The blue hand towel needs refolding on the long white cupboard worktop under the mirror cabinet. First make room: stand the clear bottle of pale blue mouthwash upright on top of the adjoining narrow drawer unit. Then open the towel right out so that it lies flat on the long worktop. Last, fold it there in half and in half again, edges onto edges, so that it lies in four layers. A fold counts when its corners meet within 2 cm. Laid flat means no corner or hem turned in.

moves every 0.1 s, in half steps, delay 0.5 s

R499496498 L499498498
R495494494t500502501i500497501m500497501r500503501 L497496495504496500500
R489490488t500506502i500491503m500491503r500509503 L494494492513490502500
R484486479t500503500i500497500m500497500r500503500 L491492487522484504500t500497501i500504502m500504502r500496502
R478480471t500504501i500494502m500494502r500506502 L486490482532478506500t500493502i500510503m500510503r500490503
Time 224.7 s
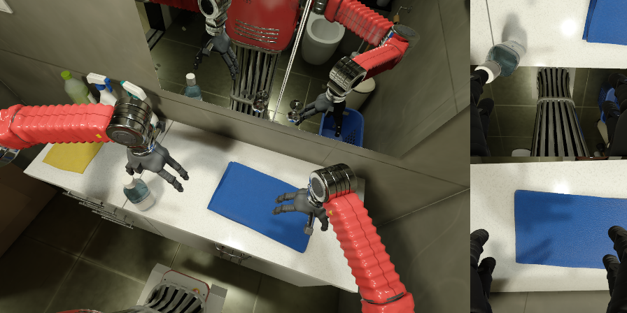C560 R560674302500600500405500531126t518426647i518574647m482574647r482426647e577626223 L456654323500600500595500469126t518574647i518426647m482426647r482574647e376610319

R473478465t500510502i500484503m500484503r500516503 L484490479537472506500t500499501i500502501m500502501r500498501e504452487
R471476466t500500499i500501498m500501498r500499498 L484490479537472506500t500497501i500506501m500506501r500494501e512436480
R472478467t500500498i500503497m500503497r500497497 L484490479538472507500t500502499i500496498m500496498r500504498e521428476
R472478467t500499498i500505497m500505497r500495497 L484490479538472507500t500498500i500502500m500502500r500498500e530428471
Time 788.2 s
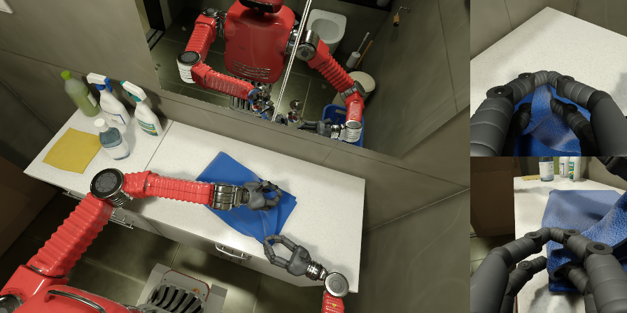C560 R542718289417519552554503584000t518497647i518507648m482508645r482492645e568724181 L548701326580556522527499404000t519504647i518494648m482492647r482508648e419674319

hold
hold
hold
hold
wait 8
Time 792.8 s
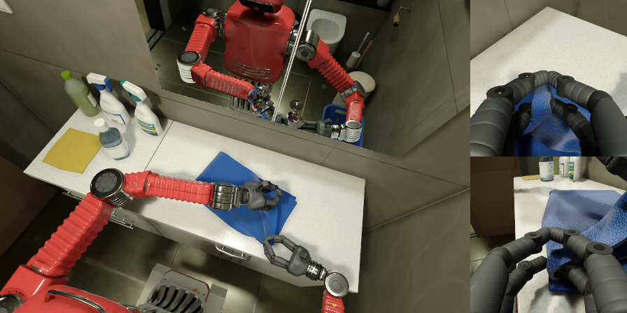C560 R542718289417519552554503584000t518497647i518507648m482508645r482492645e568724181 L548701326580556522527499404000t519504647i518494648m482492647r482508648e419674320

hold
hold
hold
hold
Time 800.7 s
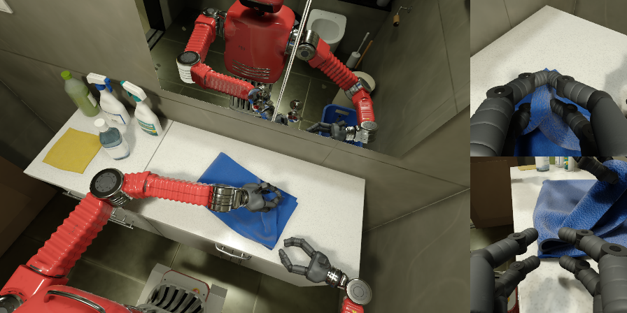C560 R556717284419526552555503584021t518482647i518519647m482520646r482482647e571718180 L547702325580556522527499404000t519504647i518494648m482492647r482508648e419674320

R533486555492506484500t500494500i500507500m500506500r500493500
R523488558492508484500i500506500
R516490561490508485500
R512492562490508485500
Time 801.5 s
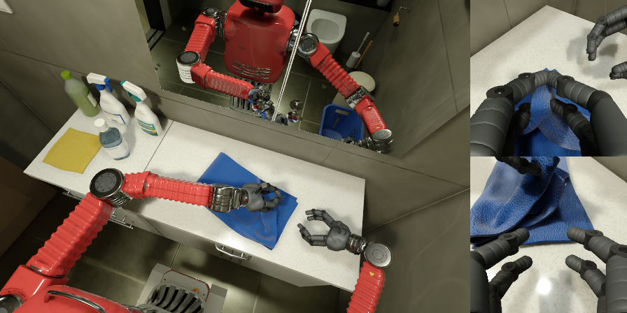C560 R577712307433553552561500579042t518471647i518529647m482528647r482471647e579707207 L547702325580556522527499404000t519504647i518494648m482492647r482508648e419674320

hold
hold
hold
hold
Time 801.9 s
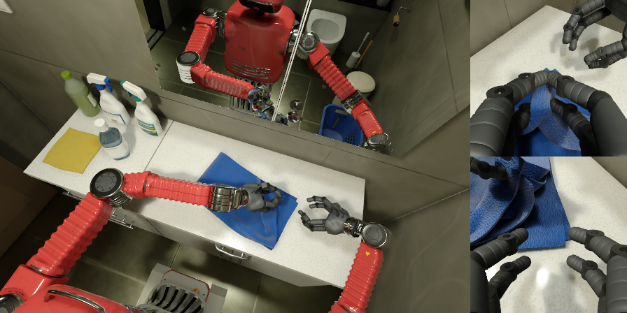C560 R579711318439561551564501577043t518471647i518529647m482529647r482470647e578704220 L547702325580556522527499404000t519504647i518494648m482492647r482508648e419674320

hold
hold
hold
hold
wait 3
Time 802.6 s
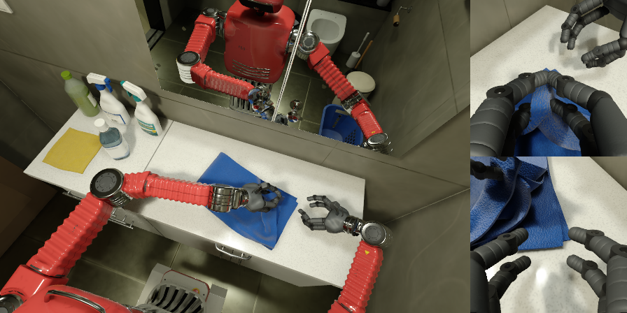C560 R579711318440561551565500576043t518471647i518529647m482529647r482470647e578704221 L547702325580556522527499404000t519504647i518494648m482492647r482508648e419674320

hold
hold
hold
hold
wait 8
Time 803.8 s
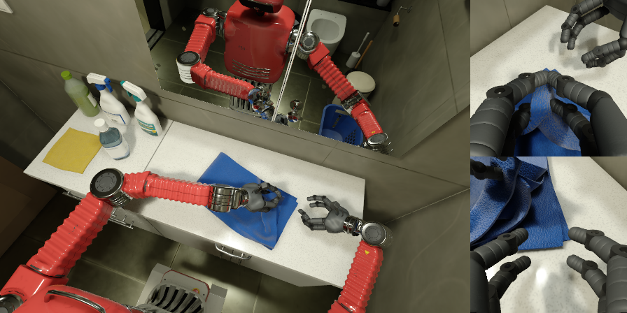C560 R579711318440561551565500576043t518471647i518529647m482529647r482470647e578704220 L547702325580556522527499404000t519504647i518494648m482492647r482508648e419674320

hold
hold
hold
hold
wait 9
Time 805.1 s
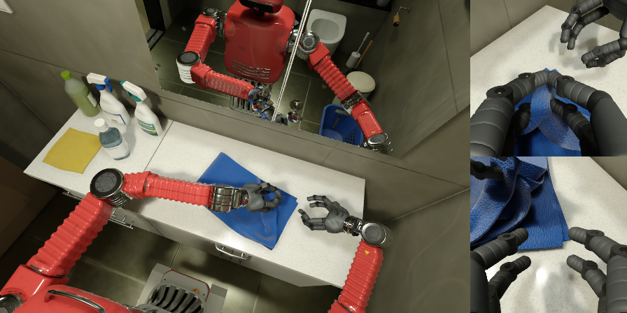C560 R579711318440561551565500576043t518471647i518529647m482529647r482470647e578704221 L547702325580556522527499404000t519504647i518494648m482492647r482508648e419674320

hold
hold
hold
hold
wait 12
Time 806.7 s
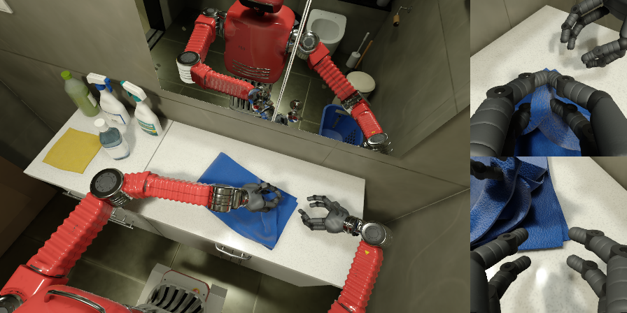C560 R579711318440561551565500576043t518471647i518529647m482529647r482470647e578704221 L547702325580556522527499404000t519504647i518494648m482492647r482508648e419674320

hold
hold
hold
hold
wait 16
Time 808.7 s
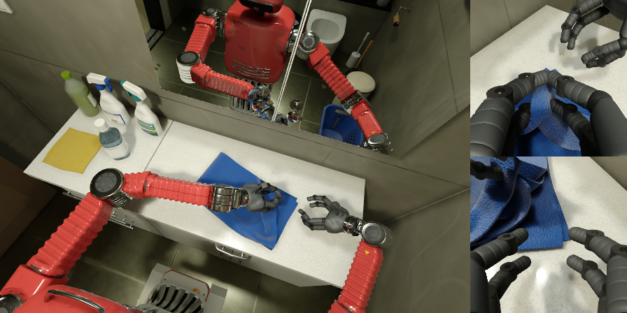C560 R579711318440561551565500576043t518471647i518529647m482529647r482470647e578704221 L547702325580556522527499404000t519504647i518494648m482492647r482508648e419674320

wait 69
R496500505498508501500
R491502509498518501500
R487506514498528501500
R485510519497534499500m500501500
R484512522496538502500
R482510523496538502500
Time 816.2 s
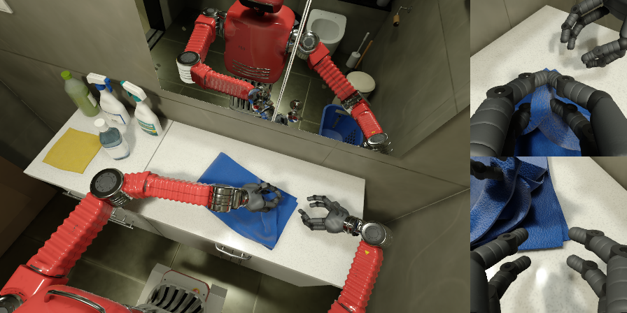C560 R579711318440561551565500576043t518471647i518529647m482529647r482470647e578704220 L547702325580556522527499404000t519504647i518494648m482492647r482508648e419674320

R482510523496538502500
R484510522496536502500
R486514516498530501500
R490518512500522500500
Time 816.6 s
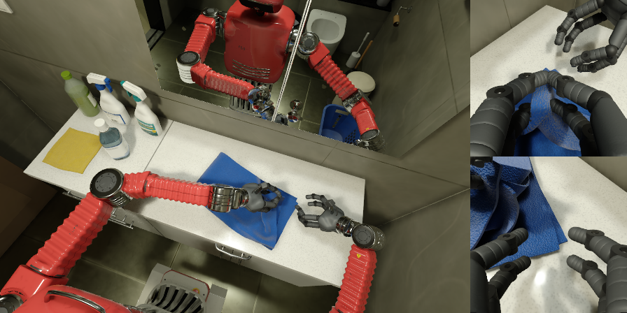C560 R577713322450562560578502563043t518471647i518529647m482529647r482470647e579706215 L547702325580556522527499404000t519504647i518494648m482492647r482508648e419674320

R496522505
R498522501
R499518498500500500500
R499510498t500501500i500499500m500499500r500501500
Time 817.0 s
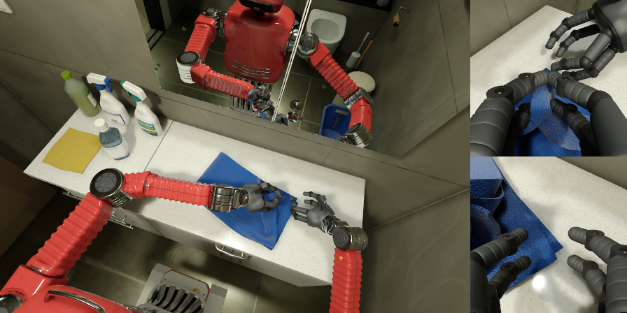C560 R574716327467564569592505540043t518471647i518529647m482530647r482470647e579707211 L547702325580556522527499404000t519504647i518494648m482492647r482508648e419674320

hold
R498500496t500502500i500498500m500498500r500503500
R496500497t500503499i500496499m500496499r500505499
R496498497t500507498i500490497m500489497r500511497
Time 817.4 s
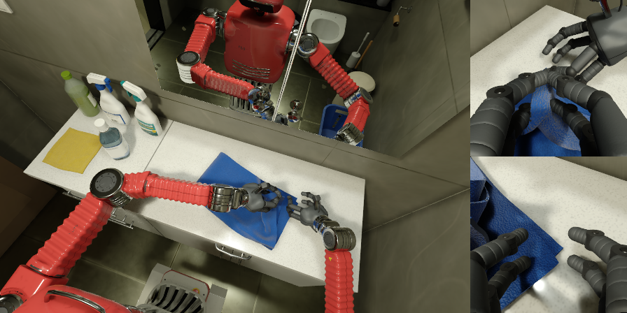C560 R573721329474564572595505530043t518471647i518529647m482530647r482470647e578708209 L547702325580556522527499404000t519504647i518494648m482492647r482508648e419674320

R495498498t500502500i500498500m500497500r500503500
R495498496t500504500i500494499m500494499r500507499
R495498496t500499501i500502501m500502501r500499501
R496496497t500502500i500498500m500497500r500502500
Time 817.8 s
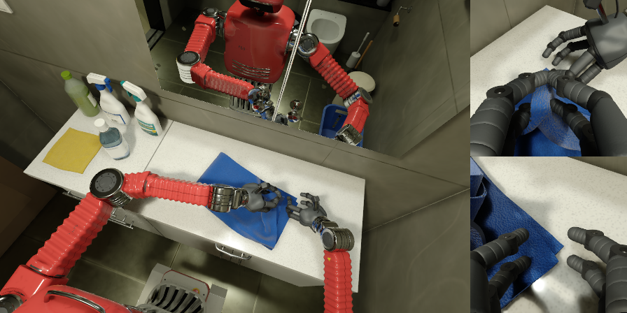C560 R573723329474564572595505530041t518472647i518529647m482529647r482471647e578709209 L547702325580556522527499404000t519504647i518494648m482492647r482508648e419674320

R496496497501500497500t500508498i500489497m500488497r500512497
R495498498t500502501i500499501m500498501r500501501
R494498497500500496500t500501500i500499500m500499500r500502500
R494496497502500495500t500506498i500493498m500493498r500509497
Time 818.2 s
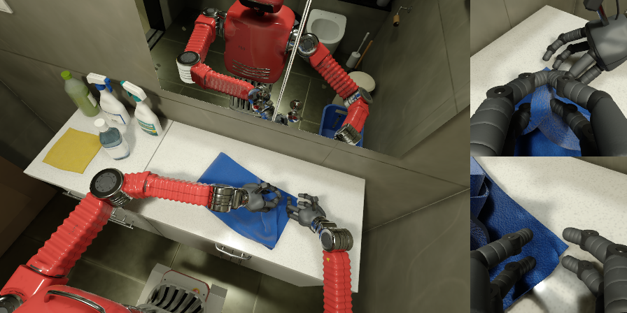C560 R572723329474564572595505530031t518476646i518523646m482523646r482477646e578709208 L547702325580556522527499404000t519504647i518494648m482492647r482508648e419674320

R494496497503500494500t500502500i500499501m500500501r500500501
R495496498503500494500t500504499i500495499m500494499r500505499
R495496498502500495500t500497502i500504502m500503502r500497502
R494496497502500495500t500501501i500499501m500500501r500501501
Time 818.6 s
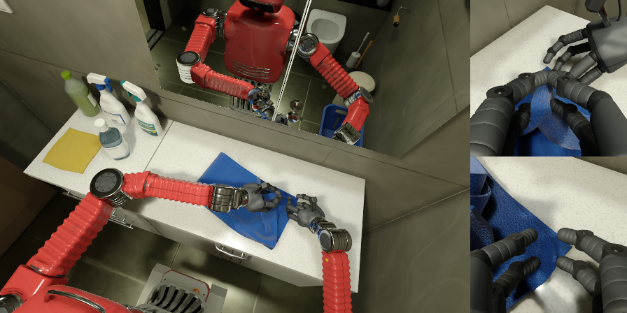C560 R571723328474564572595504530019t518482645i518516645m482516645r482483645e579709208 L547702325580556522527499404000t519504647i518494648m482492647r482508648e419674320

R494496497502500495500t500502500i500496500m500496499r500503500
R494496497t500510496i500485494m500485494r500514495
R495496498501500497500t500501500i500500501m500499500r500500501
R496496497t500502502i500500502m500500502r500500502
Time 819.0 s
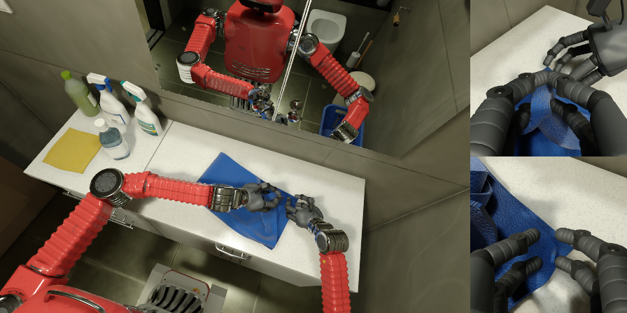C560 R570723328477564573595499530016t518484645i518515645m482515646r482485645e579708206 L547702325580556522527499404000t519504647i518494648m482492647r482508648e419674320

R496496497501500497500i500502503m500500502r500495502
R495498496t500503501i500497501m500498501
R494498497t500505500i500496501m500496501
R494496497502500499500t500506499i500495500m500496500
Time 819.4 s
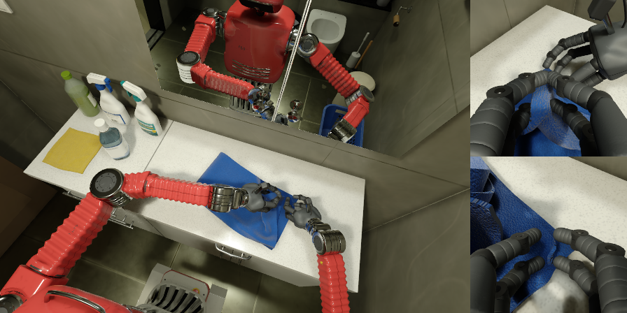C560 R569722328479564574595496530008t518487645i518511645m482510645r482489645e579708206 L547702325580556522527499404000t519504647i518494648m482492647r482508648e419674320

Rt500506500i500495500m500495500
R496498497501500497500t500505500i500494500m500494500
Rt500505500i500493500
Rt500505499i500494498m500495499r500501500
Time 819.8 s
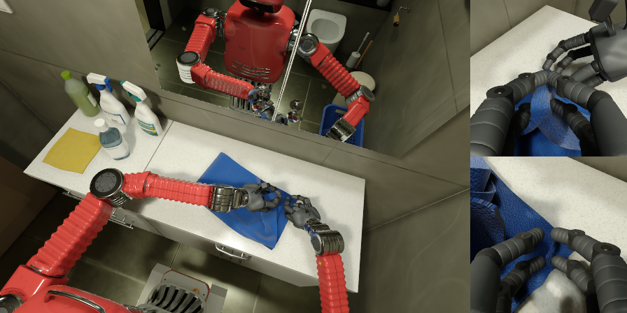C560 R569722328480564574595494530005t518489647i518510646m482510646r482488646e579708205 L547702325580556522527499404000t519504647i518494648m482492647r482508648e419674320

Rt500511495i500485492m500488494r500512496
Rt500520489i500472483m500476485r500524489
Rt500527483i500462473m500466476r500535480
Rt500528482i500461472m500465474r500536479
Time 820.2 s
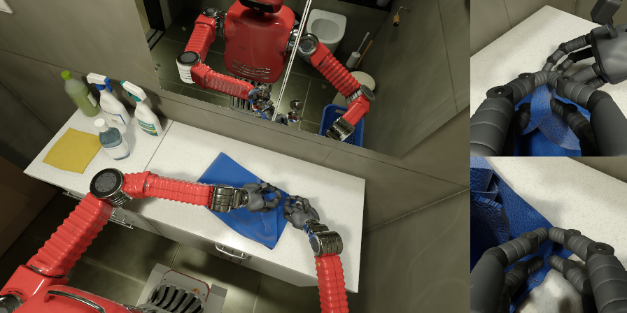C560 R568722327481564574595493530000t518494647i518507648m482506647r482486646e579707205 L547702325580556522527499404000t519504647i518494648m482492647r482508648e419674320

Rt500527483r500535479
Rm500465475
R500496500
R500494500
R499488498
R499482498
R499478498
R499480498
R499486498
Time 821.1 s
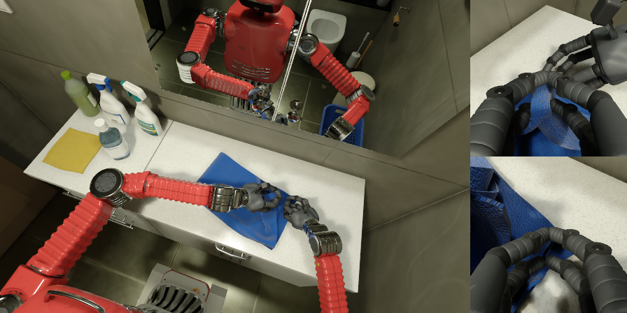C560 R568722327481564574595493530000t518497647i518506648m482503646r482488646e579707205 L547702325580556522527499404000t519504647i518494648m482492647r482508648e419674320

hold
hold
hold
hold
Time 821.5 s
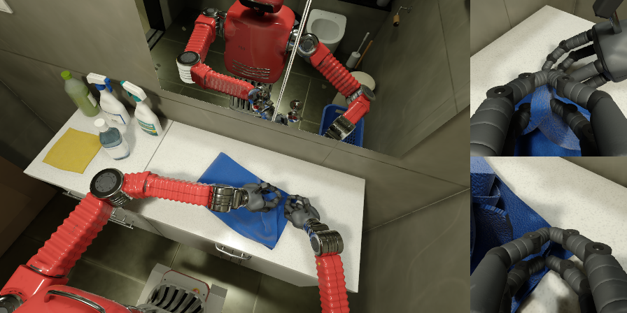C560 R568720327481564574595493530000t518497647i518506648m482503646r482488646e579707205 L547702325580556522527499404000t519504647i518494648m482492647r482508648e419674320

hold
hold
hold
hold
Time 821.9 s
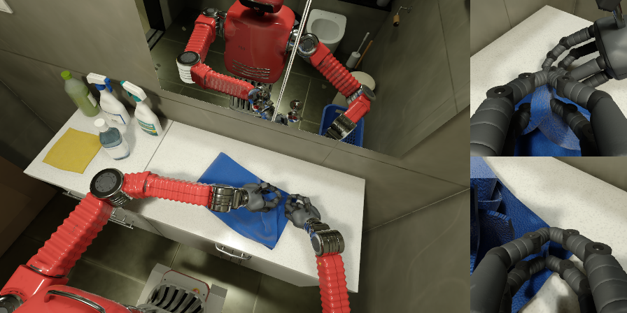C560 R568718327481564574595493530000t518497647i518506648m482502646r482489645e579706206 L547702325580556522527499404000t519504647i518494648m482492647r482508648e419674320

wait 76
R503496501
R506498503
R510498506
R513500507
R515500508
R514498509
R510498506
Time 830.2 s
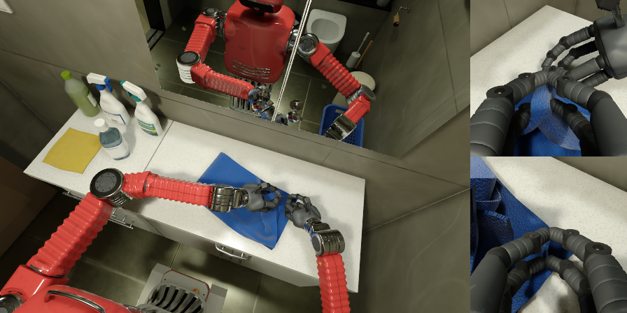C560 R568718328481564574595493530000t518497647i518506648m482502646r482489645e579706206 L547702325580556522527499404000t519504647i518494648m482492647r482508648e419674320

R504498503
hold
hold
hold
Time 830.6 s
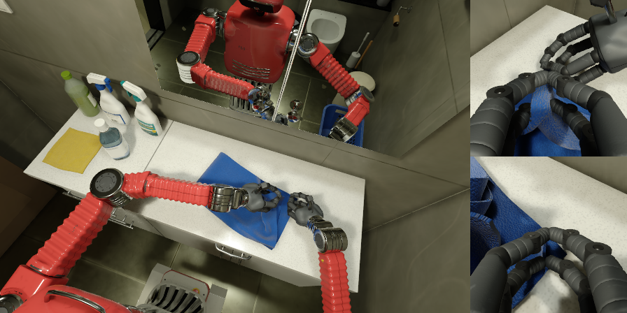C560 R571719329481564574595493530000t518497647i518506648m482502646r482489645e579707208 L547702325580556522527499404000t519504647i518494648m482492647r482508648e419674320

hold
hold
hold
hold
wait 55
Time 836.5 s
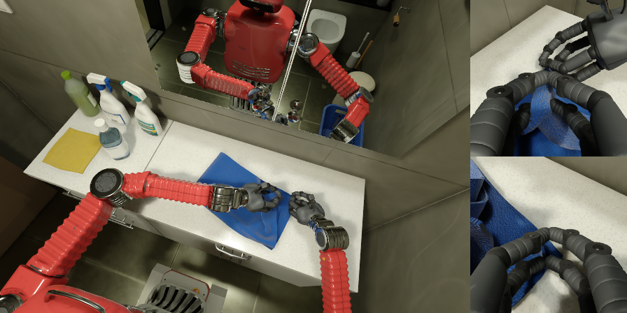C560 R572719330481564574595493530000t518497647i518506648m482502646r482489645e579707209 L547702325580556522527499404000t519504647i518494648m482492647r482508648e419674320

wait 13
R501498502
R503498505
R504498507
R503498510
R503498510
R502498508
R500498504m500469477r500530481
R501496502
hold
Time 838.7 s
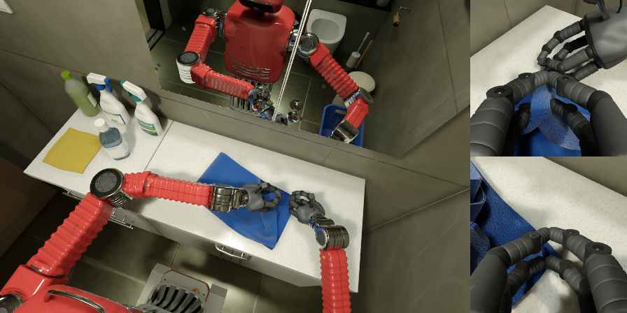C560 R572719331481564574595493530000t518497647i518506648m482502646r482489645e579708210 L547702325580556522527499404000t519504647i518494648m482492647r482508648e419674320

hold
Rm500468476
hold
Rt500516490i500474484m500480486r500519490
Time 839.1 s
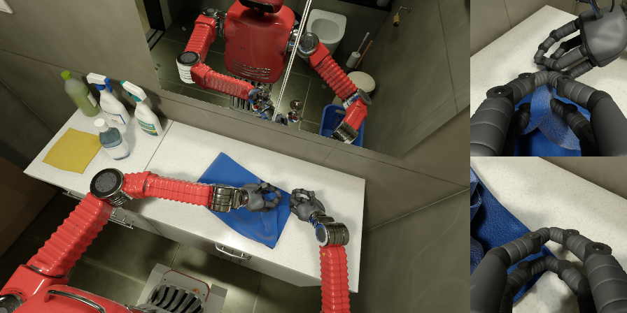C560 R573720333481564574595493530000t518497647i518506648m482500645r482492644e578708212 L547702325580556522527499404000t519504647i518494648m482492647r482508648e419674320

Rt500511493i500481489m500486491r500513494
Rt500507495i500486492m500491494r500507497
Rt500504497i500492495m500496497r500502499
Rt500501498i500496497m500500499r500498500
hold
Ri500496498
hold
Rr500501500
hold
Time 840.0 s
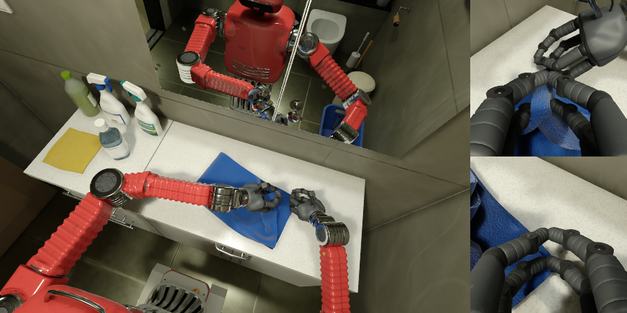C560 R573719334481564574595493530000t518494646i518506647m482503645r482489645e578708212 L547702325580556522527499404000t519504647i518494648m482492647r482508648e419674320

Rm500498500
Rt500502499r500502500
Ri500497498m500498499
Rm500498499
hold
Rr500502499
Rm500497499
Rr500503499
hold
hold
Ri500496499
hold
hold
Rm500497499
hold
hold
Rr500503499
hold
hold
hold
hold
Rm500496499
hold
hold
Rr500504499
hold
hold
hold
hold
Rm500497498
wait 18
R500496496500498500500
R502496495501496502500
R505494493501494502500t500499499i500500499m500500499r500502499
R506492490501492502500t500496500i500504500m500504500r500502500
R506490490501492502500t500490501i500511501m500511501r500497501
R506490490501492502500t500494501i500507501m500508501r500499501
R506490490501490502500t500494501i500507501m500509501r500496501
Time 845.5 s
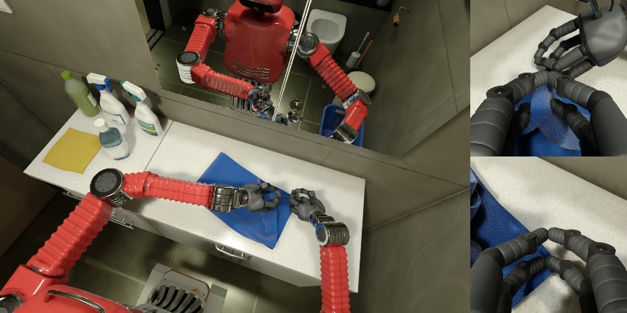C560 R573719333481564574595493531000t518493646i518506646m482502646r482489646e578708212 L547702325580556522527499404000t519504647i518494648m482492647r482508648e419674320

R505490488500490504500i500503500r500497500
R507492487500490504500t500495500i500505500m500507500r500494500
R508492489501490502500t500499500i500502500m500503500r500497500
R506492490501490502500t500497500i500504500m500505500r500495500
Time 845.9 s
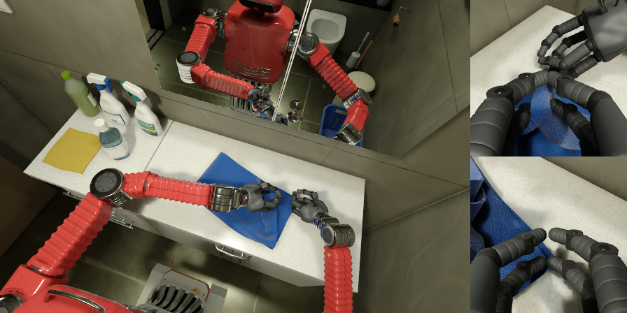C560 R574719332477563574594494535002t518491645i518508646m482505646r482490646e578708212 L547702325580556522527499404000t519504647i518494648m482492647r482508648e419674320

R506490490501490502500i500502500m500502500r500497500
R508490489501490502500t500495500i500505500m500505500r500494500
R508490489501490502500t500499500i500501500m500502500r500498500
R505492488501490502500t500497500i500504500m500504500r500496500
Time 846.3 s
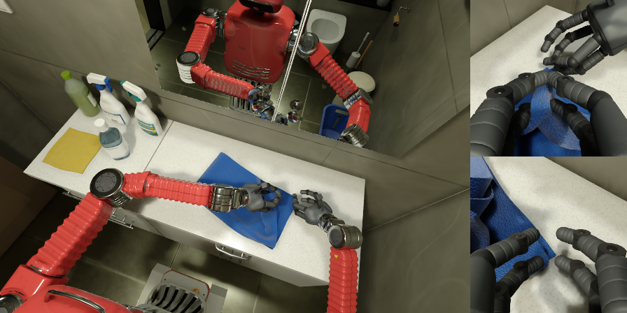C560 R576717330470562572591496542018t518483647i518517647m482515647r482485646e579707211 L547702325580556522527499404000t519504647i518494648m482492647r482508648e419674320

R505492488502490504500t500499500i500501500m500502500r500498500
R508492489499490503500t500495500i500505500m500505500r500495500
R508490489499490503500t500499500i500501500m500502500r500499500
R506490490501490502500t500496500i500504500m500504500r500496500
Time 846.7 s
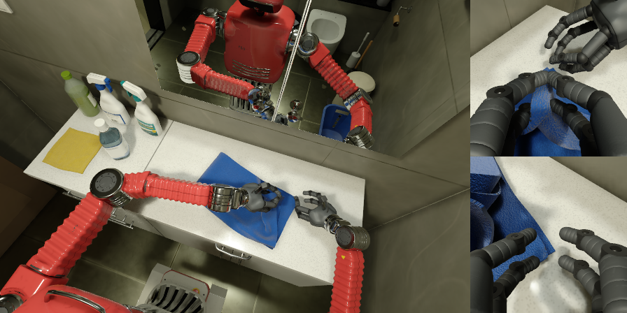C560 R577716328464562570587497548025t518479647i518520647m482519647r482480646e579707212 L547702325580556522527499404000t519504647i518494648m482492647r482508648e419674320

R507490487501490502500t500499500i500501500m500501500r500498500
R508492489501492502500t500496500i500505500m500505500r500495500
R506492490501492502500t500499500i500501500m500501500r500499500
R505492493501492502500t500496500i500504499m500504500r500496500
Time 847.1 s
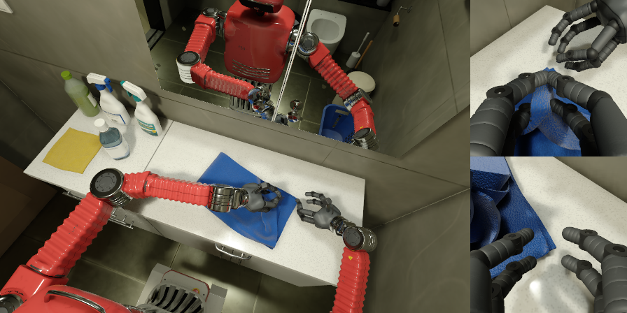C560 R578715326457560567584498555031t518476647i518523647m482523647r482477647e579707213 L547702325580556522527499404000t519504647i518494648m482492647r482508648e419674320

R503492494501494502500t500494500i500506499m500506500r500494500
Rt500491500i500510500m500510500r500490500
Rt500493500i500508500
hold
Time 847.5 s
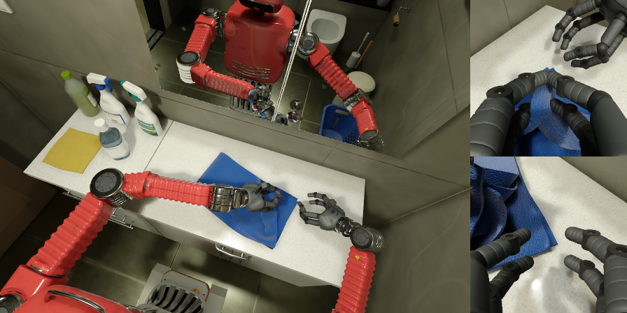C560 R580713324452559564580499560038t518473647i518527647m482526647r482473647e579706214 L547702325580556522527499404000t519504647i518494648m482492647r482508648e419674320

Rt500498500
hold
hold
hold
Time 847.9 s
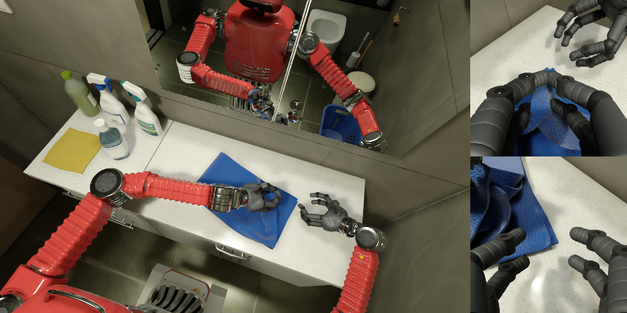C560 R581712323448559563577500564051t518467647i518533647m482533647r482467647e579706216 L547702325580556522527499404000t519504647i518494648m482492647r482508648e419674320

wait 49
R497500508501504497500t500501500i500498500m500498500r500502500
R498504522503508492500t500502500
R494508537504512487500i500497500m500497500r500503500
R493510544506516486500t500509499i500487498m500487498r500513498
R493512539506516486500t500503500i500497500m500497500r500503500
R495516530505512488500t500506499i500493499m500492499r500507499
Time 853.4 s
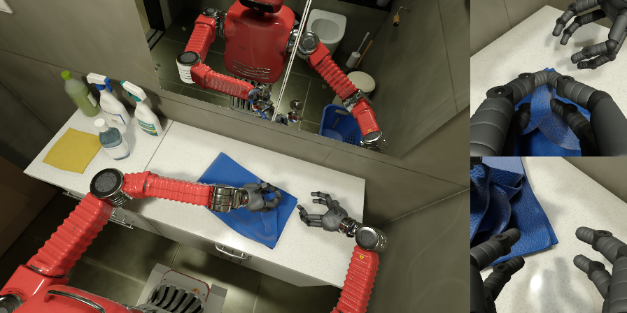C560 R581713323449559563577500564060t518462647i518538647m482538647r482462647e579706216 L547702325580556522527499404000t519504647i518494648m482492647r482508648e419674320

R499520516503506494500t500498501i500504501m500504501r500496501
R503522505m500503500
R502520499
R502510499t500499500
